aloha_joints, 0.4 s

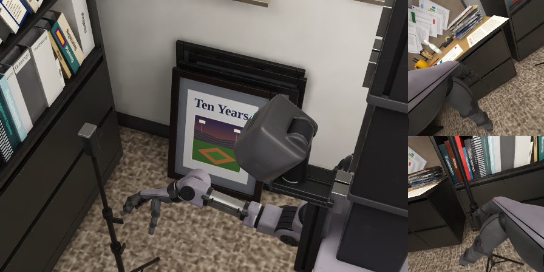R joints 17 8 80 41 -46 23, 629 -219 696, 25 72 -65, 95 -32 1, 96, tips 15 -11 123, 25 99 126, 5 105 125, -16 104 122, -39 100 104. L joints 24 25 91 25 -78 0, 592 425 793, 0 0 -100, -100 0 0, 96, tips 15 12 123, 26 -105 124, 5 -106 125, -16 -106 122, -40 -102 103. Torso joints 414. Camera 80 612 2168, 24 -62 -75, -94 -35 -1
[0.423, 0.430, 1.583, 0.429, -1.359, 0.005, 1.00, 0.015, 0.012, 0.123, 0.026, -0.105, 0.124, 0.005, -0.106, 0.125, -0.016, -0.106, 0.122, -0.040, -0.102, 0.103, 0.290, 0.138, 1.399, 0.716, -0.808, 0.399, 1.00, 0.015, -0.011, 0.123, 0.025, 0.099, 0.126, 0.005, 0.105, 0.125, -0.016, 0.104, 0.122, -0.039, 0.100, 0.104, 0.414]

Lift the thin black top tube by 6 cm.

[0.423, 0.429, 1.583, 0.428, -1.359, 0.005, 1.00, 0.015, 0.012, 0.123, 0.026, -0.105, 0.124, 0.005, -0.106, 0.125, -0.016, -0.106, 0.122, -0.040, -0.102, 0.103, 0.323, 0.197, 1.375, 0.950, -0.680, 0.432, 0.87, 0.015, -0.001, 0.124, 0.025, 0.093, 0.126, 0.005, 0.097, 0.125, -0.016, 0.098, 0.122, -0.038, 0.096, 0.106, 0.414]
